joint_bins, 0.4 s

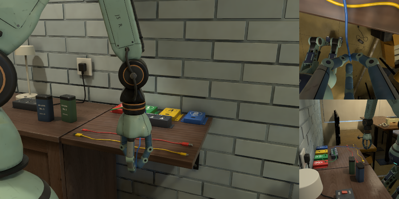R joints 45 21 140 30 14 42, 192 -228 805, 1 0 -100, -44 -90 0, 12, tips 0 -8 148, 11 6 149, -18 10 147. Torso joints 229. Base. Camera -418 -411 1159, 94 22 -26, 23 -97 1

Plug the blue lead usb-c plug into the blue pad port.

128 126 133 130 127 124 0 128 128 128 128 128 128 128 128 128 128 128 128 128
